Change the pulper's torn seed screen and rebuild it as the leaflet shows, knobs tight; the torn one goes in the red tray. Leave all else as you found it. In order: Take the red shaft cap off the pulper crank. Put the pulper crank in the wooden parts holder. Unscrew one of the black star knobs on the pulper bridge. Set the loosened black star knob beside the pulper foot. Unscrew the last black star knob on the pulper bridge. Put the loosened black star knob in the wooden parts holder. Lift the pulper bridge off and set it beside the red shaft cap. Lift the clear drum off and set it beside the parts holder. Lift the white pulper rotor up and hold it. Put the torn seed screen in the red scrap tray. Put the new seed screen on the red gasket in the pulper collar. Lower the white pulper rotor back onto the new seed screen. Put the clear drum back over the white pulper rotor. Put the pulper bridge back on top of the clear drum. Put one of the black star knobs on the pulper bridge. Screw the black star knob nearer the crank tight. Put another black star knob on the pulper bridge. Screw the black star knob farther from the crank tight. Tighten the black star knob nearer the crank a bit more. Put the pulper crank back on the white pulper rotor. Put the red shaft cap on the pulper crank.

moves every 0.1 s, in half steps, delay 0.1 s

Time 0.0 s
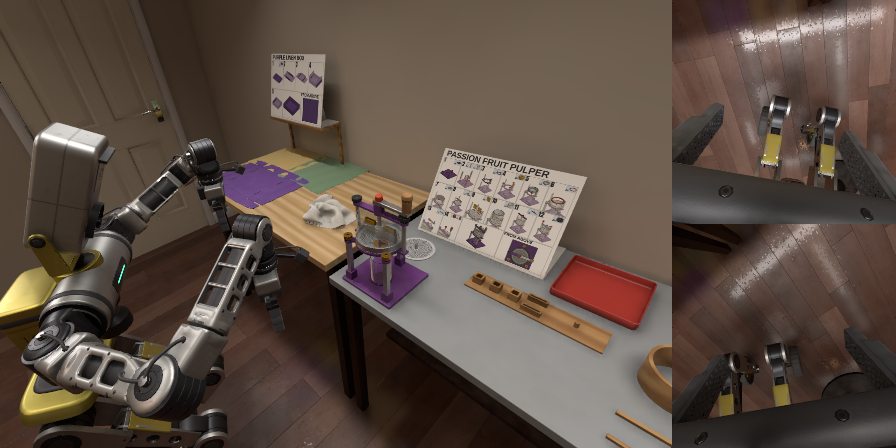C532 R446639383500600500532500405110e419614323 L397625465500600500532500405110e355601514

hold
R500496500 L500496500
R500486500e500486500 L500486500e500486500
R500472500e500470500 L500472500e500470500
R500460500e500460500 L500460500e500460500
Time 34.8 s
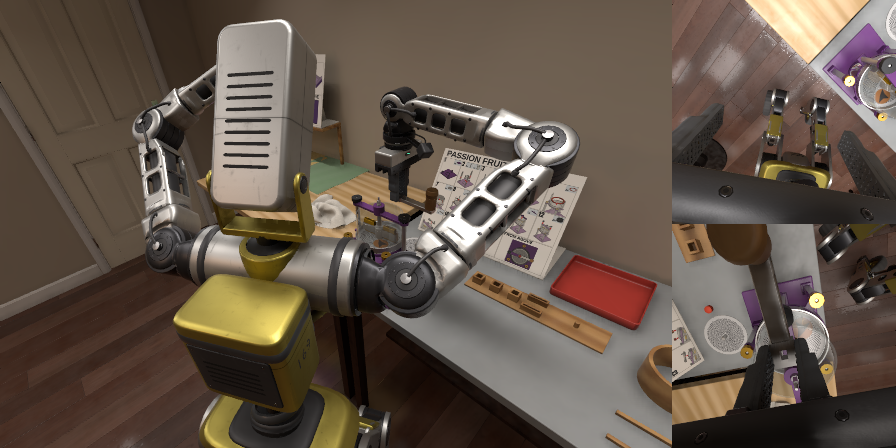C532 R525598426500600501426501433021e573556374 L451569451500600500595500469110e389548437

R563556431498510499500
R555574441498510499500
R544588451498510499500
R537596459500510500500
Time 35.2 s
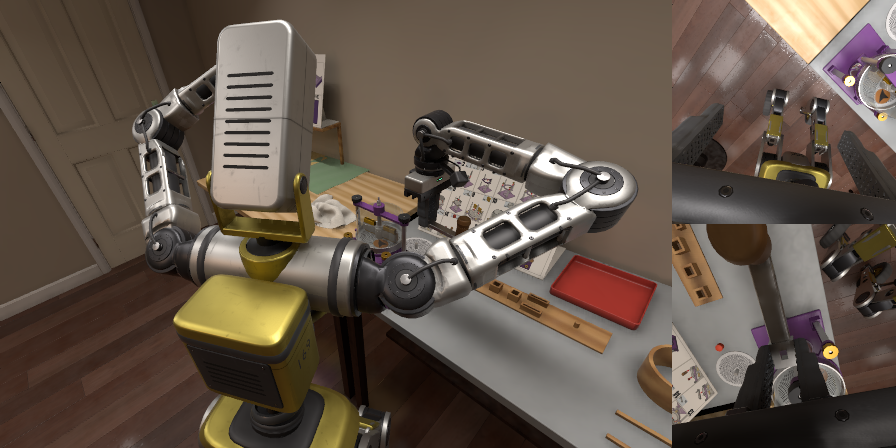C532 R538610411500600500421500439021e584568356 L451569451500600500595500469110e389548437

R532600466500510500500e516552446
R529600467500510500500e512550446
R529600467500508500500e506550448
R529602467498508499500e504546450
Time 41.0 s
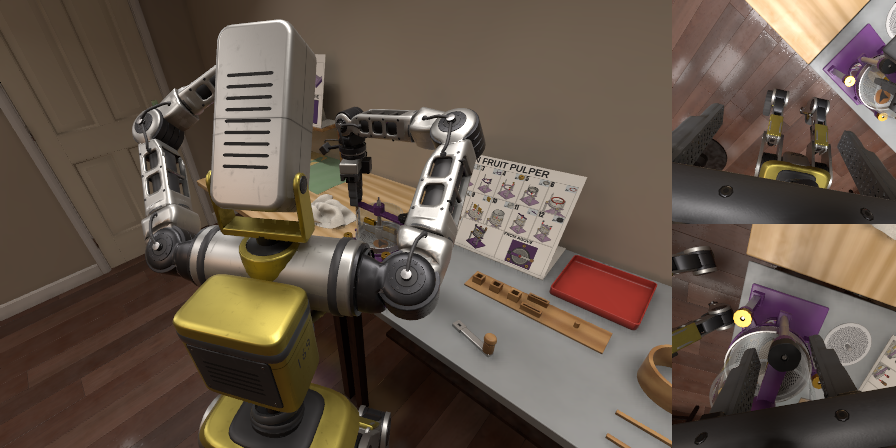C532 R498612455500600500528500596048e546554402 L451569451500600500595500469110e389548437

R501500498500500500460
R500500500500500500460
R501500498499500502490
R501500498499500502490
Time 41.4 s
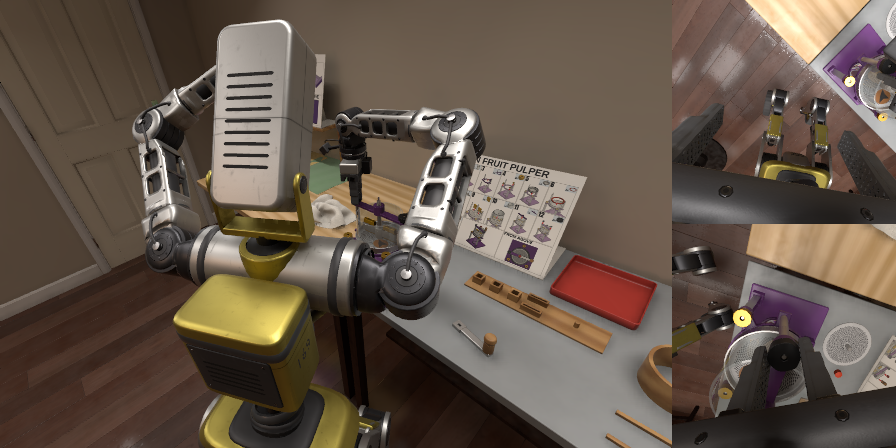C532 R498612455500600500529500596029e546554402 L451569451500600500595500469110e389548437

R501500498500500500490
hold
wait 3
R501500498500456500500
R501500498500410500500e505510504
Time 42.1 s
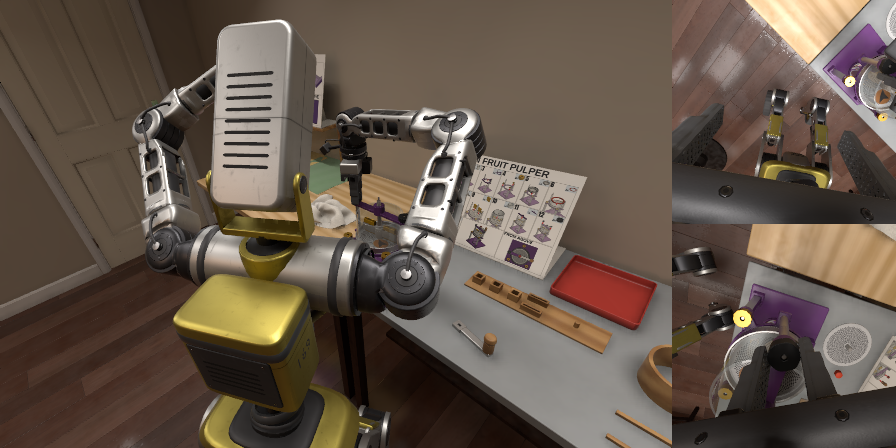C532 R498612455500600500525500597029e546554401 L451569451500600500595500469110e389548437

R501500498500392500500
R501500498500390500500
R501500498500388500500
R501500498500388500500
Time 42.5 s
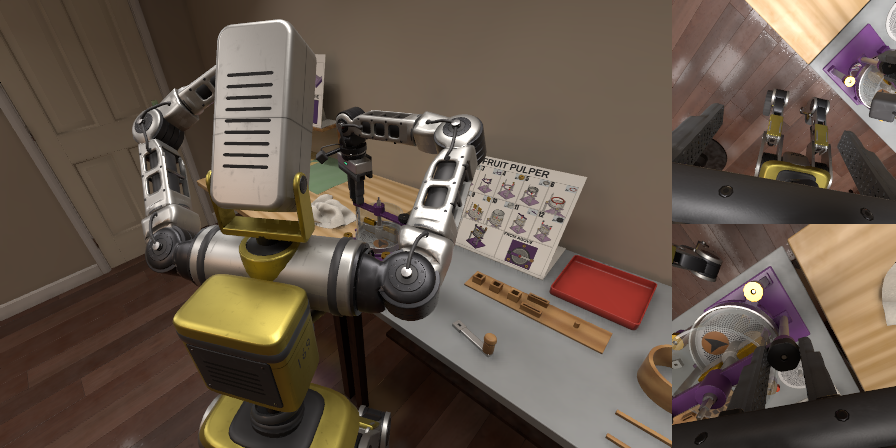C532 R498612455500600500449500586029e548558403 L451569451500600500595500469110e389548437

R501500498500390500500
R500500500500390500500
R500500500500390500500
R500500500500390500500
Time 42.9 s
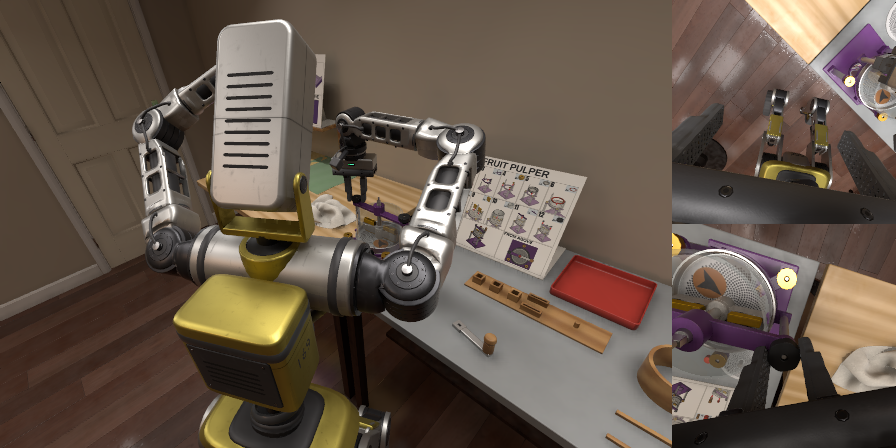C532 R498612455500600500402500522029e549562404 L451569451500600500595500469110e389548437

R500500500500390500500
R500500500500390500500
R500500500500392500500e501508503
R500500500500392500500
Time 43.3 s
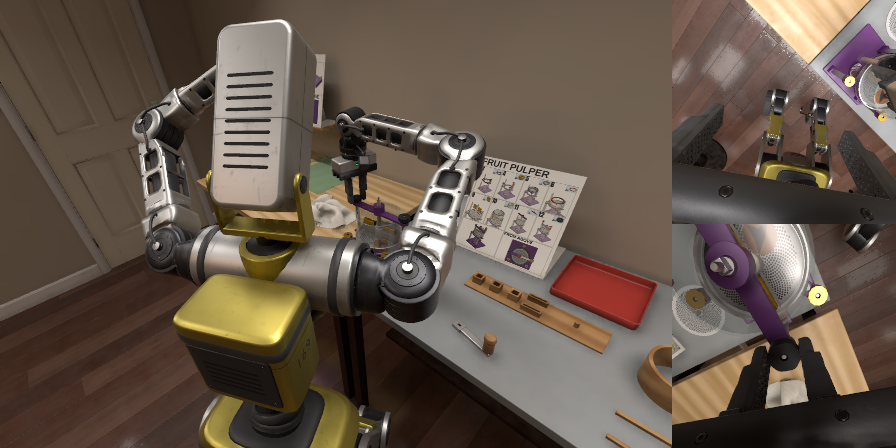C532 R498612455500600500417500444029e550566406 L451569451500600500595500469110e389548437

R500500500500390500500
R500500500500390500500
R500500500500392500500
R500500500500392500500
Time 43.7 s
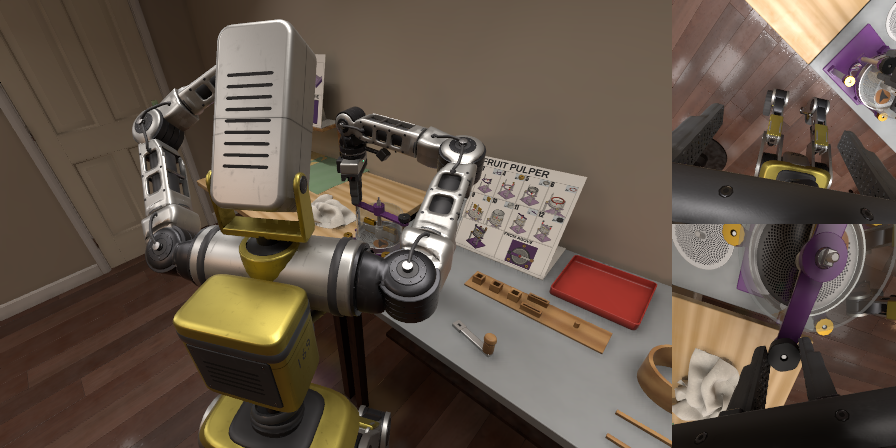C532 R498612455500600500483500401029e550569406 L451569451500600500595500469110e389548437

R500500500500390500500
R500500500500390500500
R501498498500392500500
R501498498500392500500
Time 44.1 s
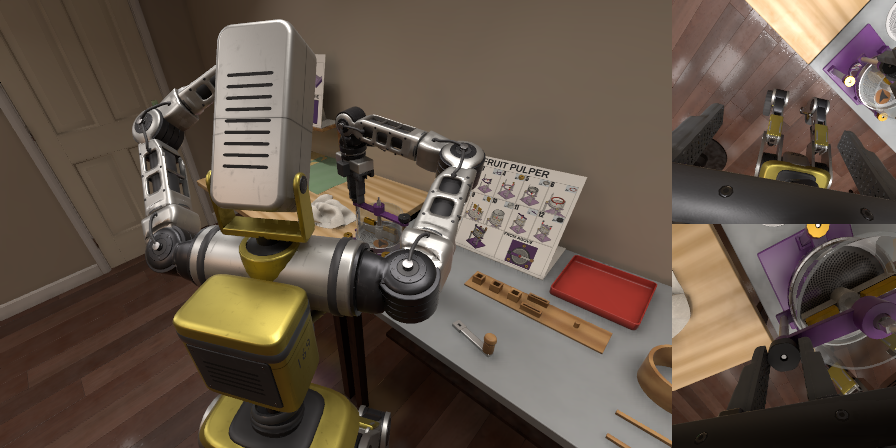C532 R498612455500600500560500420029e550572407 L451569451500600500595500469110e389548437

R500498500500390500500
R500500500500390500500e499504502
R501498498500392500500e502486494
R501498498500392500500
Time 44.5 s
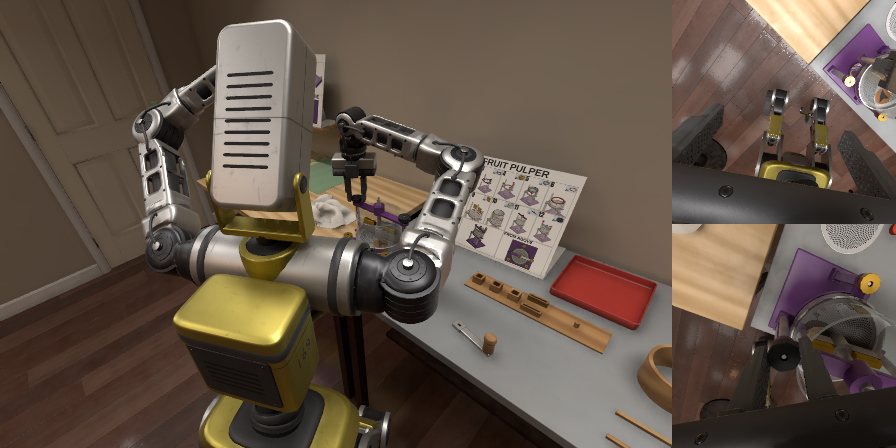C532 R498612455500600500598500478029e550574408 L451569451500600500595500469110e389548437

R501498498500390500500
R500500500500398500500e499504502
R500500500500436500500
R501500498500476500500
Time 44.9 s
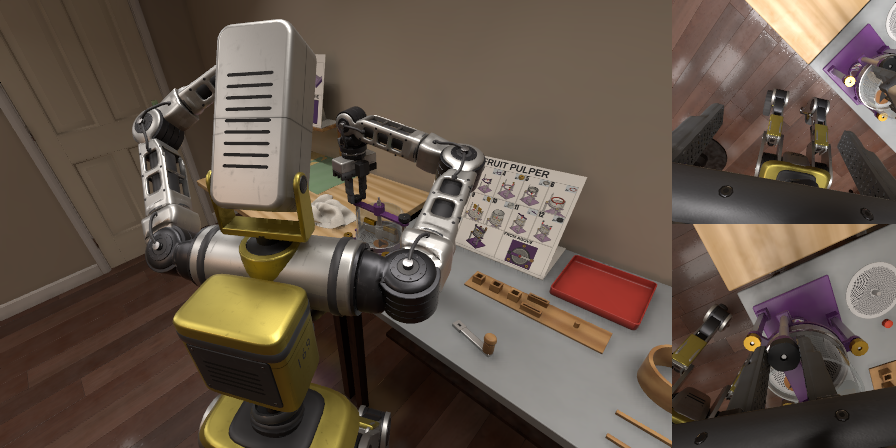C532 R498612455500600500584500554029e550573408 L451569451500600500595500469110e389548437

hold
hold
R501500498500500500515
R501500498500500500508
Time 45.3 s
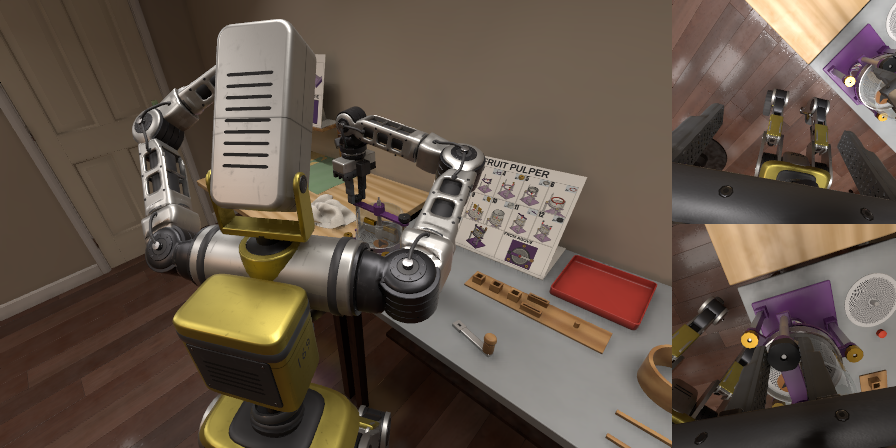C532 R498612455500600500578500563029e550573408 L451569451500600500595500469110e389548437

hold
R499500502500502500500
R499500502500510500500
R500500500500546500500
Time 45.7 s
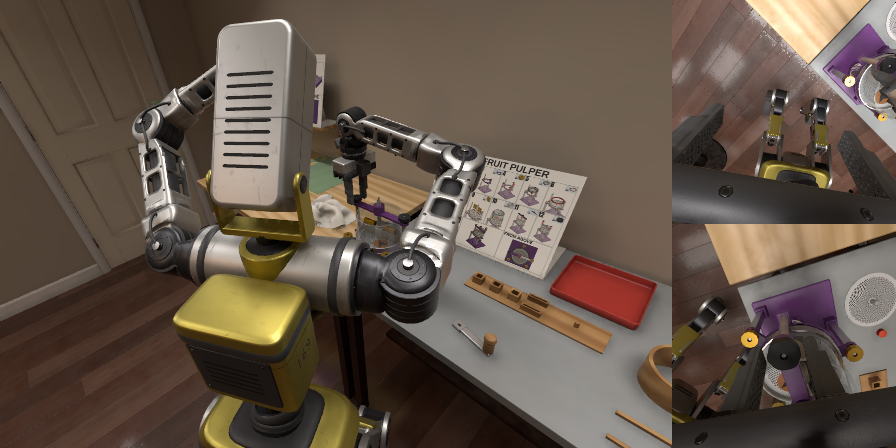C532 R498612455500600500579500562037e551573408 L451569451500600500595500469110e389548437

R500500500500588500500
R500500500500608500500
R500498500500612500500
R500500500500612500500
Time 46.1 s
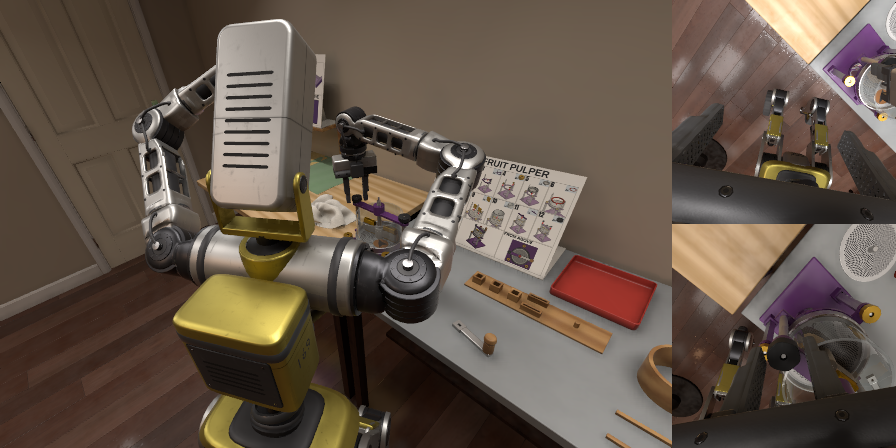C532 R498612455500600500599500513037e550572407 L451569451500600500595500469110e389548437

R500500500500612500500e500484494
R500500500500612500500
R500500500500612500500
R500500500502612501500
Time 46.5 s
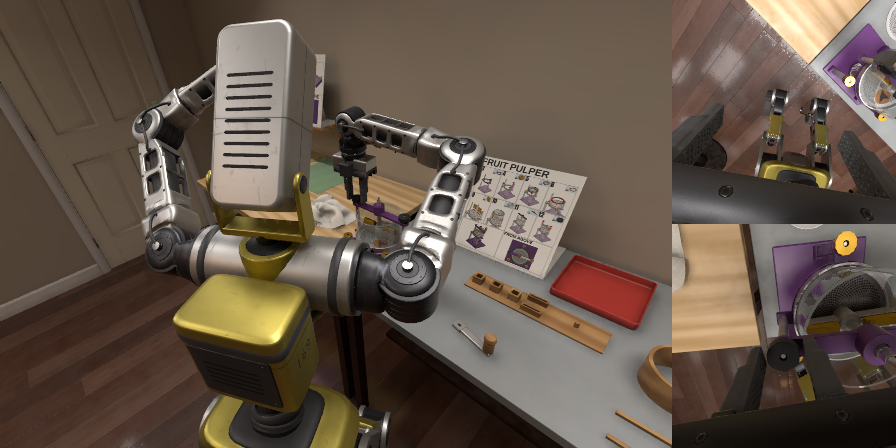C532 R498612455501600500569500428037e550569407 L451569451500600500595500469110e389548437

R500500500502612501500
R500500500499612502500e499480493
R500500500499612502500
R500498500500612500500
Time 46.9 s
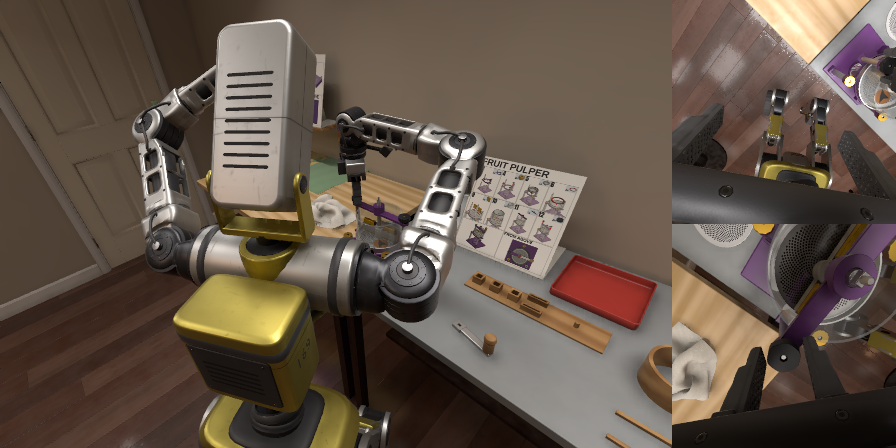C532 R498612455500600500493500400037e550566405 L451569451500600500595500469110e389548437

R500500500500612500500
R500500500500612500500
R498500499500612500500
R500500500500612500500
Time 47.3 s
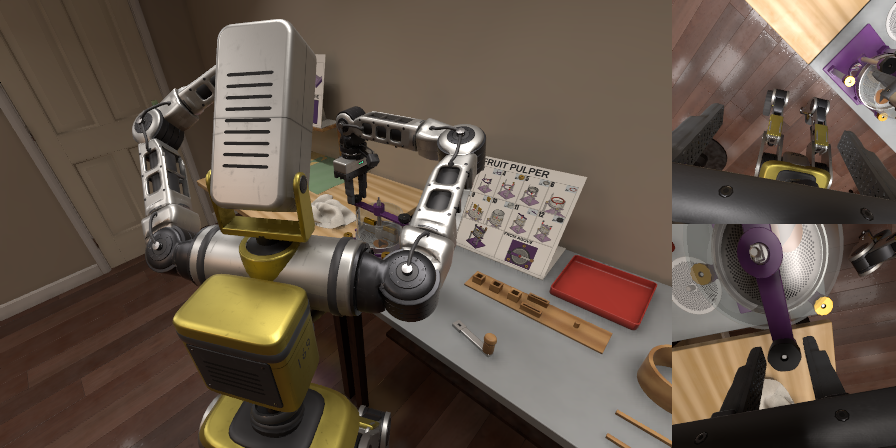C532 R498612455500600500421500438037e549563404 L451569451500600500595500469110e389548437

R500500500500612500500e492476492
R500498500500612500500
R500500500500612500500
R500500500500612500500
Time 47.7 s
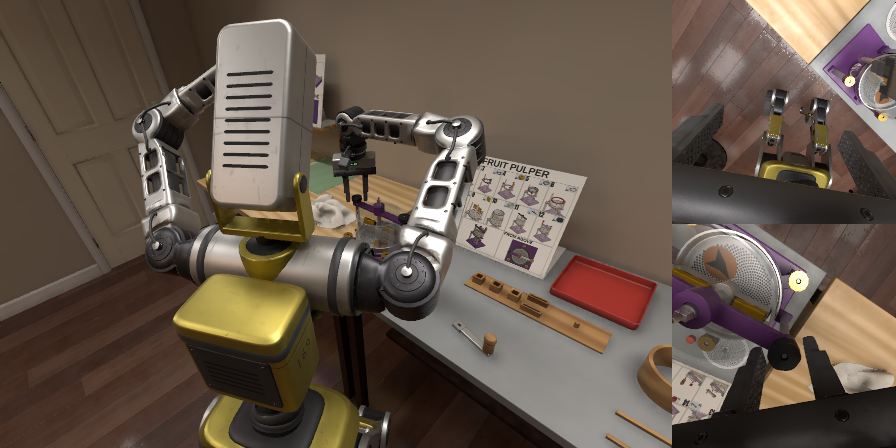C532 R498612455500600500400500507037e548558403 L451569451500600500595500469110e389548437

R500500500500612500500
R498500499500612500500
R500500500500612500500e487474490
R500500500500610500500
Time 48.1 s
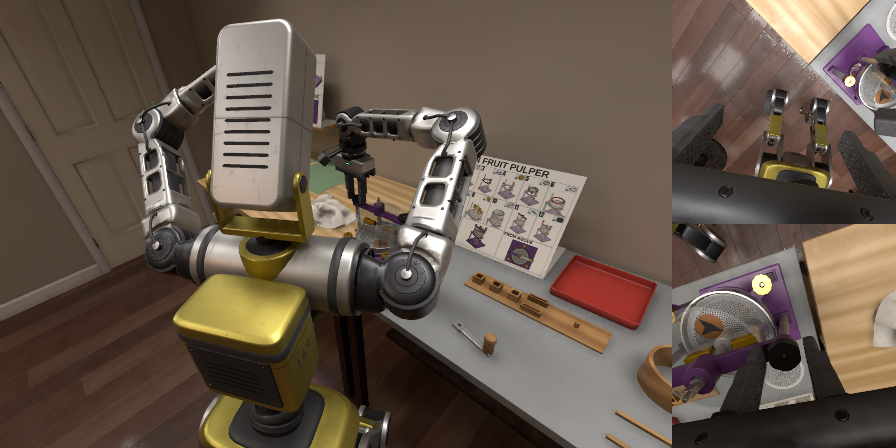C532 R498612455500600500446500584037e546554401 L451569451500600500595500469110e389548437

R500498500500610500500
R500500500500612500500
R500500500500606500500
R500500500500566500500
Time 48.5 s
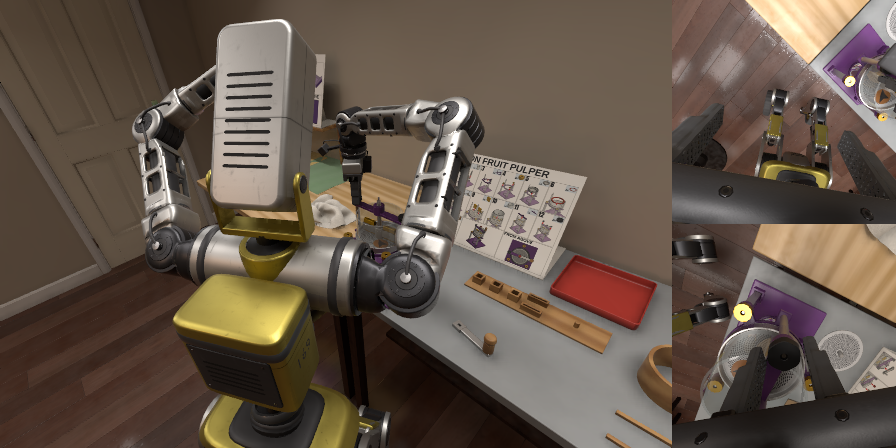C532 R498612455500600500526500597037e543549399 L451569451500600500595500469110e389548437

R500500500500524500500
hold
hold
R500500500500498500463
hold
